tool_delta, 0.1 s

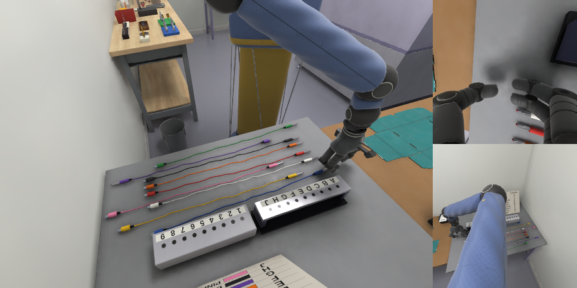R 437 625 458, 16 98 7, -90 17 -40, 23, tips 0 -24 159, 15 21 160, -15 21 160. Base. Camera 652, -4 73 68, 100 5 0

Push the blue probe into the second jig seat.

R500507497500500509499t500501499i500499499m500499499 B500500500
